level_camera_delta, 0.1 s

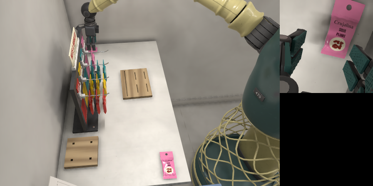R -300 879 1180, -9 100 0, -8 -1 100, 74. Base. Camera 951, 0 75 66, 100 0 0

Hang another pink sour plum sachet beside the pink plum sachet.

R492506514500499490500 B500500500
